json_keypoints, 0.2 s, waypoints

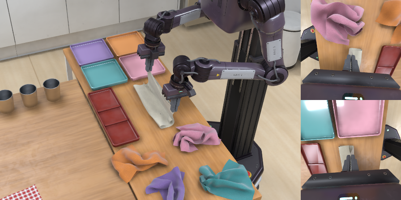R 340 -131 104, 9 0 -100, -100 1 -9, 2. L 349 133 92, 9 0 -100, 100 -1 9, 2. Base. Camera 1023 1300 1339, -33 -67 -67, -91 42 3
{"right": {"points": [329.2, -131.0, 223.3, 351.4, -131.3, 104.9, 329.2, -131.1, 102.8]}, "left": {"points": [337.8, 133.5, 211.6, 359.8, 133.3, 93.1, 337.8, 133.4, 91.1]}, "base": [0.0, 0.0, 0.000]}

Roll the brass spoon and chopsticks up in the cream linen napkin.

{"right": {"points": [355.4, -132.0, 226.2, 371.6, -132.3, 106.7, 346.4, -132.0, 105.9]}, "left": {"points": [363.1, 132.4, 215.5, 375.6, 133.2, 95.7, 355.6, 133.4, 95.3]}, "base": [-0.1, -0.2, 0.000]}
